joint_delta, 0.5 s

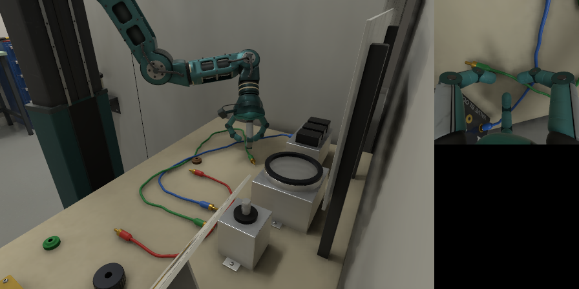R joints -29 18 80 -41 -99 -90, 462 127 32, 1 0 -100, -39 92 -1, 41, tips 0 -29 136, 25 14 137, -25 15 137. Torso joints 841. Base. Camera 669 -585 429, -35 80 -48, 92 40 -1

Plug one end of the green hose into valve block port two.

R500506461503514544501t500499500i500500500m499500500 B500500500
